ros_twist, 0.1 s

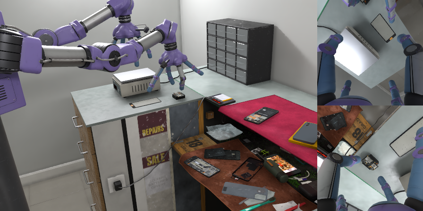R 822 -248 274, 9 -5 -99, 47 89 0, 79, tips 0 -50 178, 145 0 158, 0 49 178, -143 0 160. L 737 -24 401, 0 0 -100, -46 -89 0, 195, tips 0 110 179, 110 0 179, 0 -110 179, -110 0 179. Camera -312 -1101 763, 70 60 -39, 63 -77 -8

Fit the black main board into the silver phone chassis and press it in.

right_twist: {linear: {x: 0.003, y: -0.001, z: -0.046}, angular: {x: 0.00, y: 0.00, z: 0.00}}
right_gripper: {position: 0.070}
right_thumb: {thumb_x: 0.000, thumb_y: 0.062, thumb_z: -0.025}
right_index: {index_x: -0.034, index_y: 0.000, index_z: 0.025}
right_middle: {middle_x: 0.000, middle_y: -0.088, middle_z: -0.026}
right_ring: {ring_x: 0.023, ring_y: 0.000, ring_z: 0.023}
left_twist: {linear: {x: 0.000, y: 0.000, z: 0.000}, angular: {x: 0.00, y: 0.00, z: 0.00}}
left_gripper: {position: 0.195}
left_thumb: {thumb_x: 0.000, thumb_y: 0.000, thumb_z: 0.000}
left_index: {index_x: 0.000, index_y: 0.000, index_z: 0.000}
left_middle: {middle_x: 0.000, middle_y: 0.000, middle_z: 0.000}
left_ring: {ring_x: 0.000, ring_y: 0.000, ring_z: 0.000}
